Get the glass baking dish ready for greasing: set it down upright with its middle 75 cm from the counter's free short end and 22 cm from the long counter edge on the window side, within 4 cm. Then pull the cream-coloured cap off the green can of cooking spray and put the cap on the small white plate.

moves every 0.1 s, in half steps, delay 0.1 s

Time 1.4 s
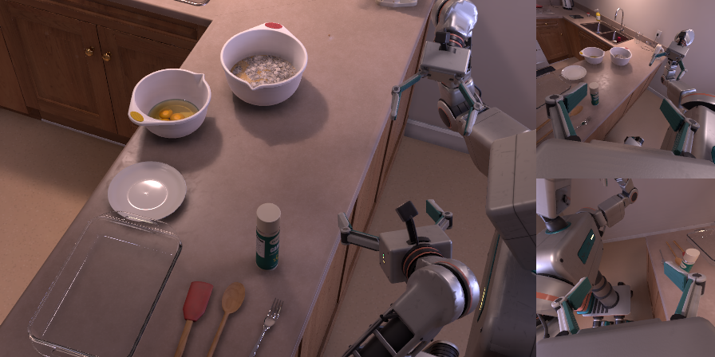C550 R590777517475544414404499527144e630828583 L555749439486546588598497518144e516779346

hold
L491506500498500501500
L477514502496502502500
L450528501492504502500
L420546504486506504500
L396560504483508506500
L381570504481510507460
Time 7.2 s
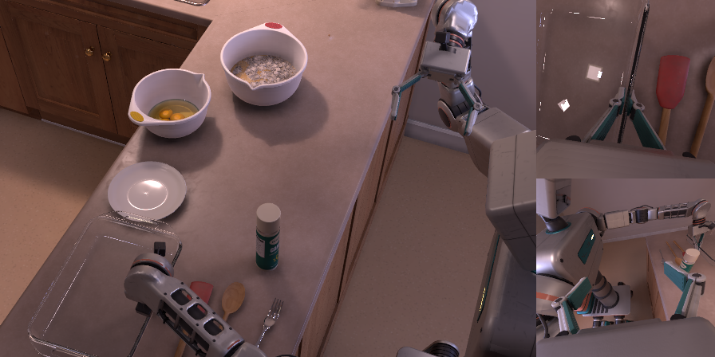C550 R591777517475544414404499527144e630828583 L443864459492594533594518470004e514807385

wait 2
L500494500
L500486500
L500468500
L500450500
L502430499
L503424501e499466503
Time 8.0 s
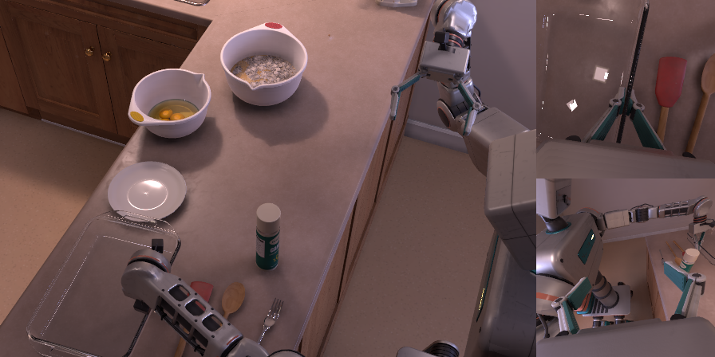C550 R590777517475544414404499527144e630828583 L443860459493594532594517471004e514804387

L499426503
L491428504
L490446502
hold
hold
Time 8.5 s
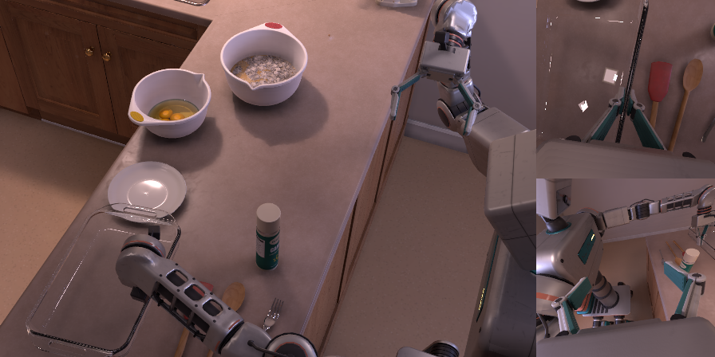C550 R590777517475544414404499527144e630828583 L444850459497595531595513470005e515797391

hold
hold
L492486502505500515500
L495484504506500517500
L501480506507502519500
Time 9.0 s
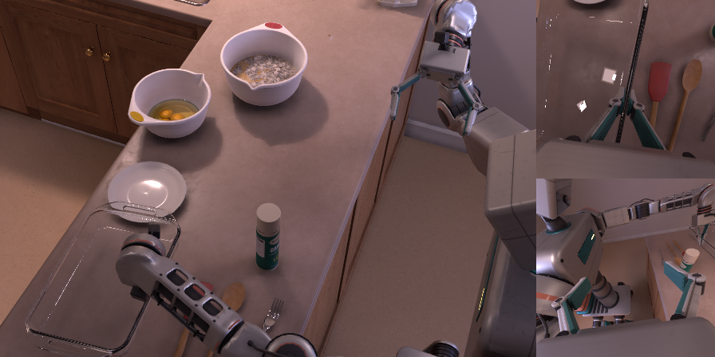C550 R590777517475544414404499527144e630828583 L444849459497595532595513470005e515797391

L512470517
L528456531508506516500
L545444550506508517500
L561440566507512519500
L572442581507516519500
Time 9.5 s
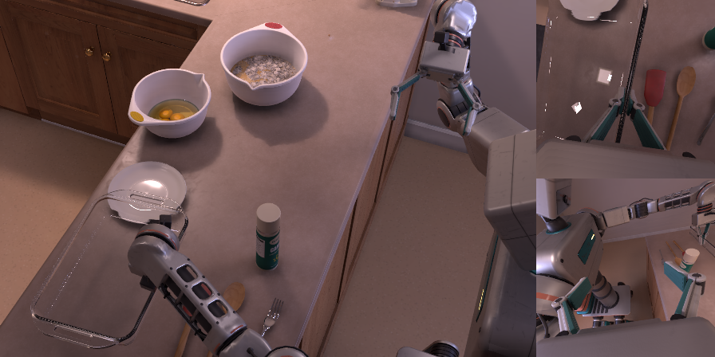C550 R590777517475544414404499527144e630828583 L449844464493594533593518468005e514797385

L582446592508518516500
L585450599506518513500
L589452607505516511500e520484568
Re501500502 L588452609505516511500e525482579
L586452610506514513500e531480582
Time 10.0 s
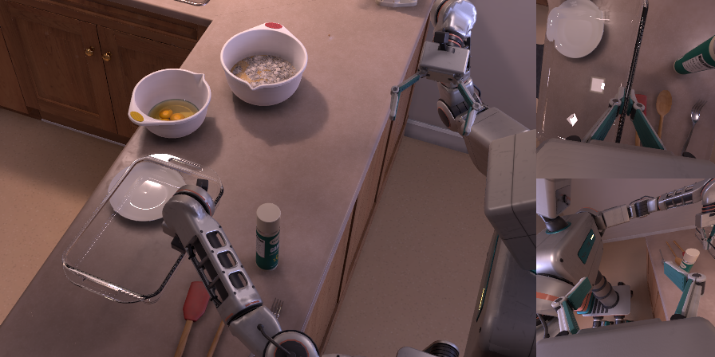C550 R590777517475544414404499527144e630828583 L465835483494594534589521459005e515794391

Re495504503 L585452608508514514500e529478577
L586452606508512512500e538474577
Re491502504 L591454603509514511500e540476576
L599460600508516512500e541480571
Re491504504 L607472594510520513500e536490560
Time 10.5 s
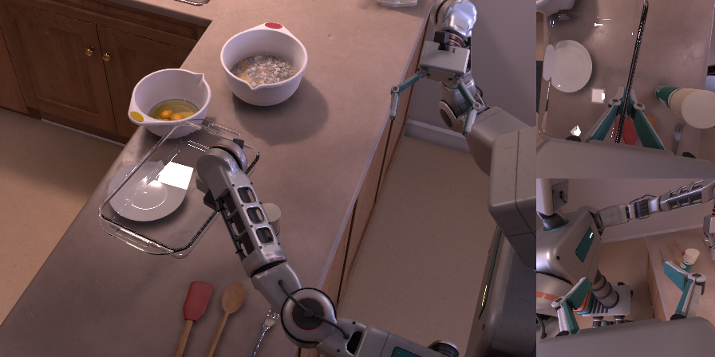C550 R590777517475544414404499527144e631828582 L483828504498594534584520450006e523788409

L612488585508522514500e529502548
Re491504504 L617508574509526511500e520518535
L619526562509530511500e512530525
Re491504509 L618544551509532509500e506542517
L615558544509532509500e501552513
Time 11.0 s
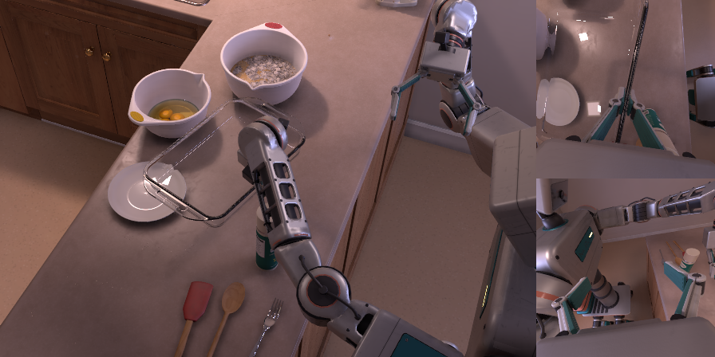C550 R590777517475544414404499527144e631828581 L506830520502594534574522436005e531788420

Re491502509 L606570535509530509500e500560509
L594578527510524507500e495564503
Re489504509 L575582519510518507500e499564503
L552582512509510505500e493562499
Re491502509 L529576506506506504500e496556502
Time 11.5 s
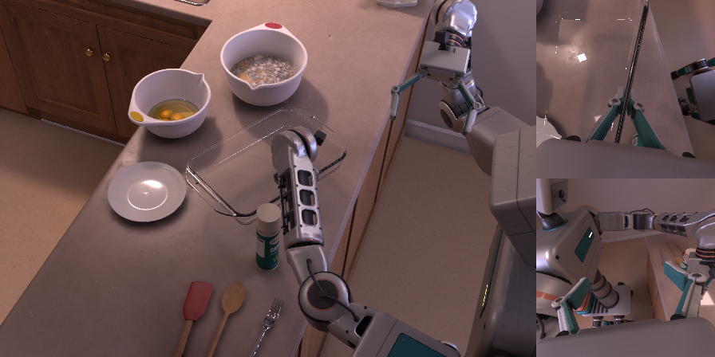C550 R590777517475544414404499527144e631828581 L525846527508594533561521424006e533799423

L514564502506502504500e497548503
Re491502509 L507552501506500504500e496538500
L502540499507500506500e496532500
Re493504508 L500530500e491526495
L499524498510500507500e492524497
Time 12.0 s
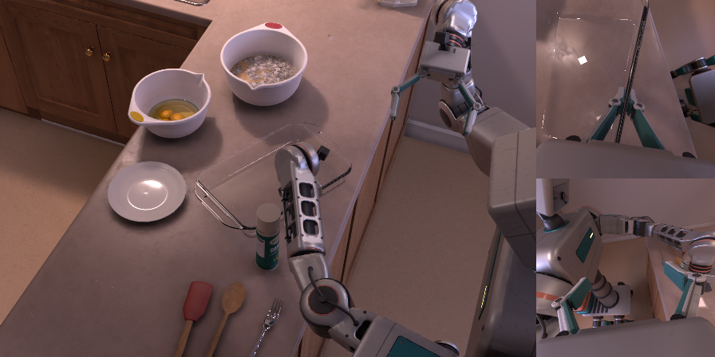C550 R590777517475544414404499527144e631828582 L528860527511595530560518422004e534807424

Re493504508 L499520498509498505500e491520495
L499516498e494516501
Re492504506 L499512498e495508504
Le500504509
Re492502506 Le502496514
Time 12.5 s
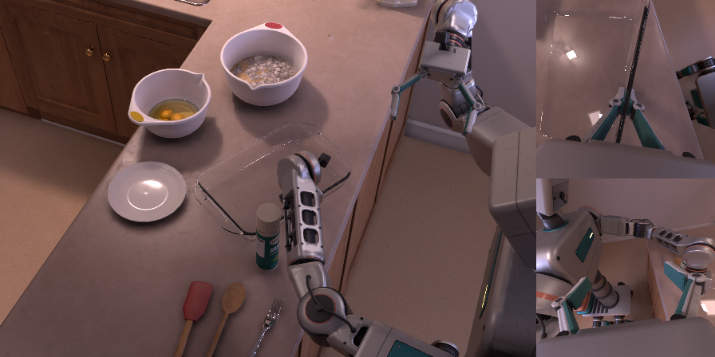C550 R590777517475544414404499527144e631828582 L528863528509594534560522423004e533811422

Re494500505 Le504494514
Re492502506 Le501494513
Re491502509 Le499496512
hold
hold
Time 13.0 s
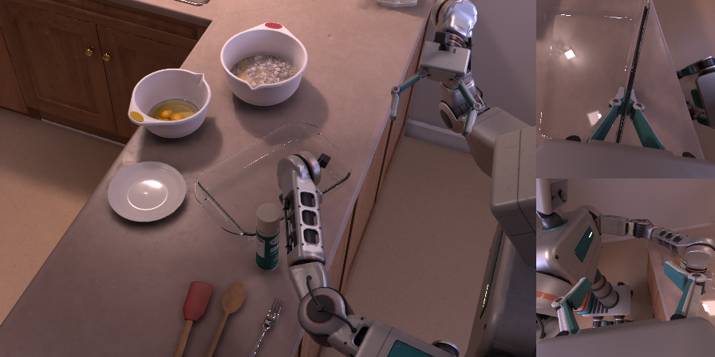C550 R590777517475544414404499527144e631828581 L528864528509594534560522423004e534812422

L501504497494500492524
hold
hold
hold
L500500500
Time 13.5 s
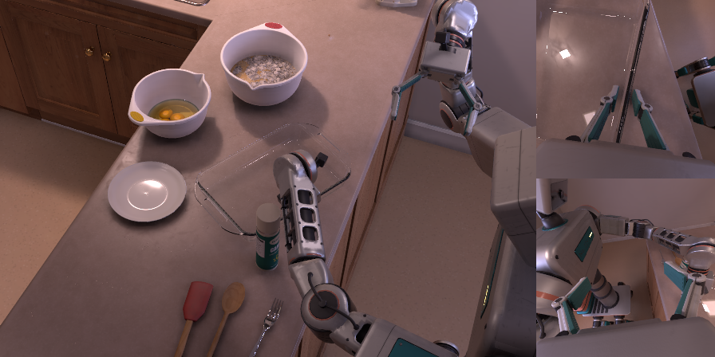C550 R591777517475544414404499527144e631828581 L528864527512594531561518423030e535811424

L502488499
L503470497
L506438493
L509412487501498497500
L517396475505494496500
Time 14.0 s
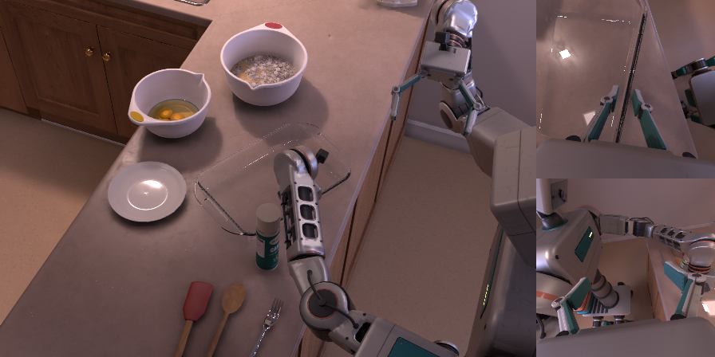C550 R590777517475544414404499527144e631828581 L529859527512594531561518423030e534808424

L520394462509488491500
L527406444517482488500e445510418
L529420429523478483500
L533440419528474479500
R497500499500500500460 L528452412529470478500
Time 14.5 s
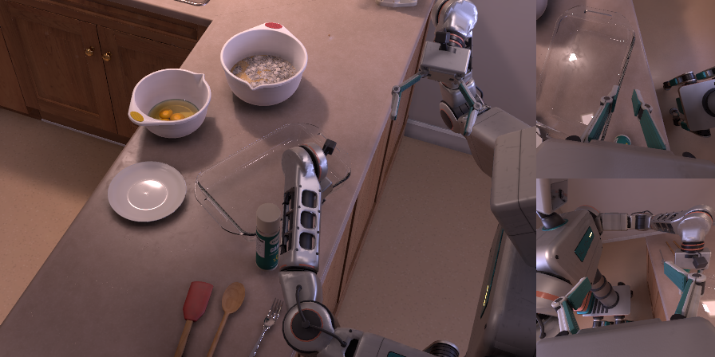C550 R591777517475544414404499527144e631828581 L534840518514590542570521431030e526805412

R485506496502504499460 L521464411530468475500
R465514492504510498460 L511472409530468475500
R432528485505520496500 L499480408530470475500
R402540479506530495463 L489486408530470475500e506602378
R378550474508538494500 L477494407529470478500e519604379
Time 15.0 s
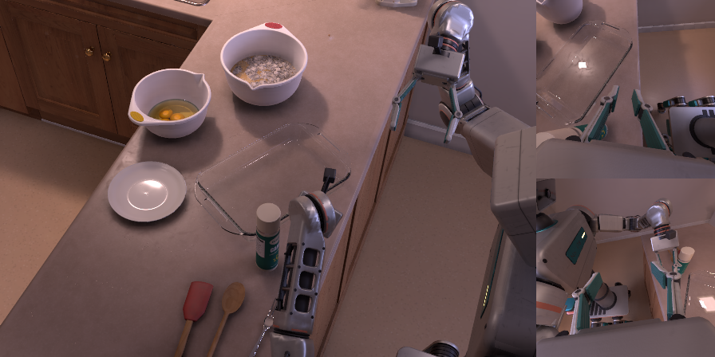C550 R584779515471546416406500533104e631829581 L536833500516576563586521453030e519822388

R367554473508542494500e467510485 L468500407529470478500
R362556473508544494500e460510481 L462504407529470478500
R361558471508544494500e455508479 L457508407531468477500
R361558471510546493500e451504479 L453510412531468477500
R364558472510544493500e447500476 L447514419531468477540
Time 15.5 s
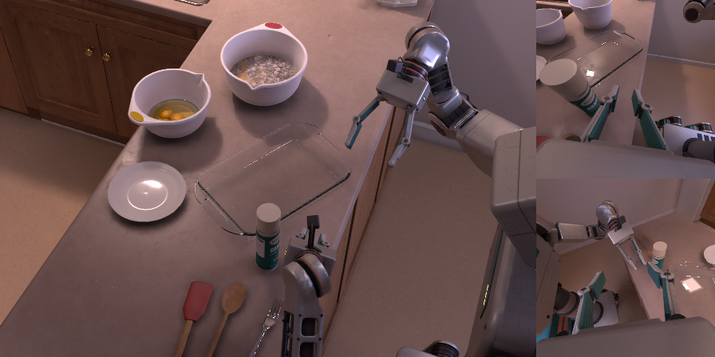C550 R558790510452552430418502557090e624830578 L530833481511559580596515476030e525842363

R368556471508544494500e444500473 L439518434529470478540
R372556471508542494500e442502469 L429524451529470478540
R382560468506538495500 L421532477528472480540
R391560469507534497500 L417536496525474482540
R403562465507530497500 L429534508520478486525
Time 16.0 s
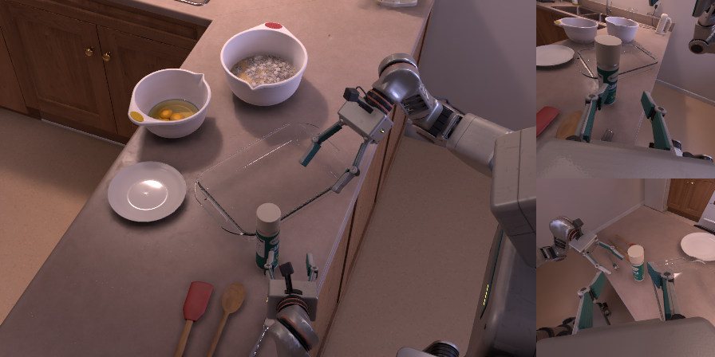C550 R533802504438559448437502577090e613830573 L517837471501540592600502498074e540859347

R416560466505526497500 L446526512514484492500
R437550469504520498500
R459536477502514499500 L486506504
R477520489
hold
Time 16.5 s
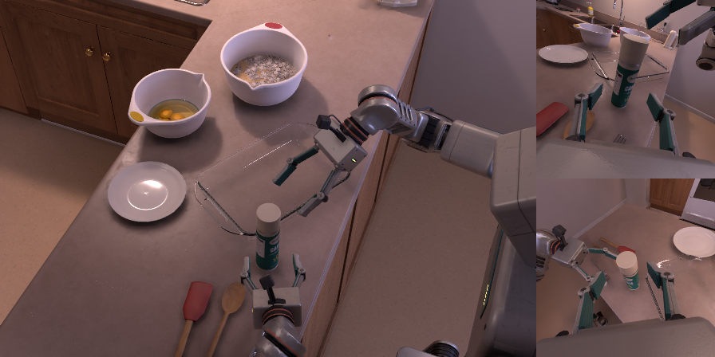C550 R519812498433562459449501586090e605832566 L508841472495533594600497506095e546865348

hold
hold
R499500498
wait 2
R492506497500500500484 L499506516500498500481
R483514492 L495512533499496503500
